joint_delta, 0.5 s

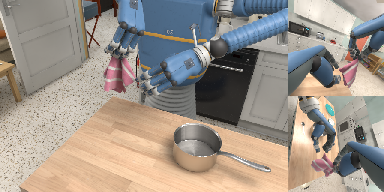R joints 135 14 63 98 -83 -61 25, 672 -11 342, 19 -44 -88, 70 68 -19, 0, tips 28 70 197, 37 94 199, 7 85 200, -22 84 194. L joints 119 56 47 124 -2 18 -19, 659 100 240, 12 -81 -57, -99 -3 -16, 31, tips 27 -49 196, 37 -105 199, 7 -106 199, -22 -108 194. Torso joints 330. Camera 1427 463 737, -74 -36 -57, -44 90 1

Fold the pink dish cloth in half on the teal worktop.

R501498500500500500501500t502529487i499485495m501489495r500500500 L564375464438607458492507t500506502i500499501m500499501
